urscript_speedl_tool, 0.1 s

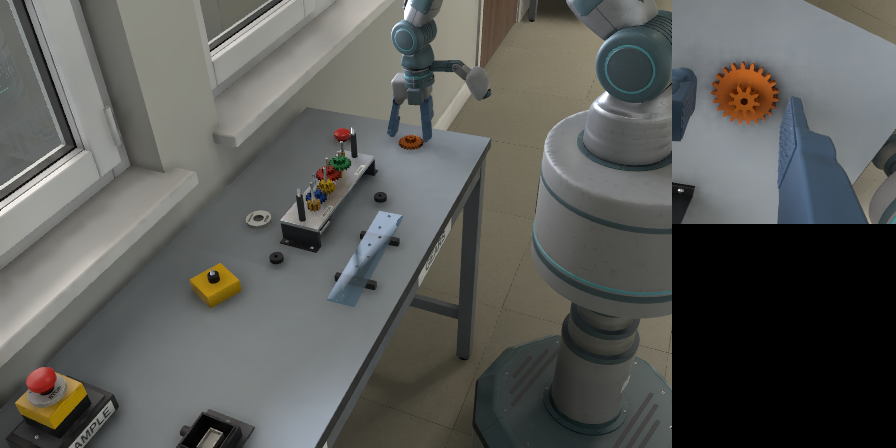R 146 827 1389, 9 100 -4, 92 -10 -38, 68. Base. Camera 858, -5 61 79, 100 8 0

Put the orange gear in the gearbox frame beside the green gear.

speedl(in_tool([-0.007, -0.009, 0.025, -0.01, -0.01, 0.04]), a=5)
rq_move(61)
set_base([0.000, 0.000, 0.00])
